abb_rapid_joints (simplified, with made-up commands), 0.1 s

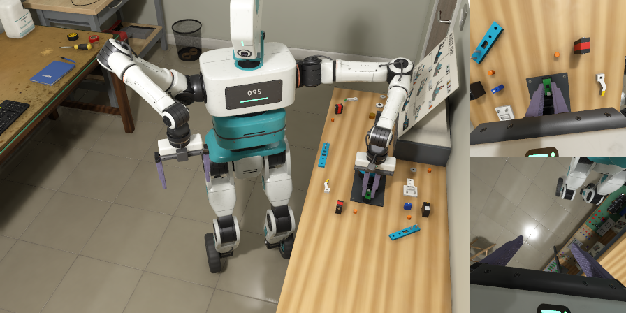R joints -19 139 25 112 -47 72 -145, 391 -283 1063, 0 0 -100, 0 100 0, 128. L joints 107 67 -118 108 -88 77 10, 422 352 882, 0 0 -100, -48 -88 0, 19. Torso joints 354. Base. Camera 1469 -300 2110, -73 12 -67, 20 98 -4
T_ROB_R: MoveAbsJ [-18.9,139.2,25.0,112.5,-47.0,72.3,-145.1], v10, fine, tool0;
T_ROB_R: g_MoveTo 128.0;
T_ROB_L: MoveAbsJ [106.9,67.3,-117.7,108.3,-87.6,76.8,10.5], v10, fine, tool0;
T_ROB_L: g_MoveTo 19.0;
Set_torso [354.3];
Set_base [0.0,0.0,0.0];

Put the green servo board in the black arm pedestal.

T_ROB_L: MoveAbsJ [106.8,67.5,-117.7,108.4,-87.7,76.6,10.5], v10, fine, tool0;
T_ROB_L: g_MoveTo 0.0;
Set_base [-0.2,0.0,0.0];
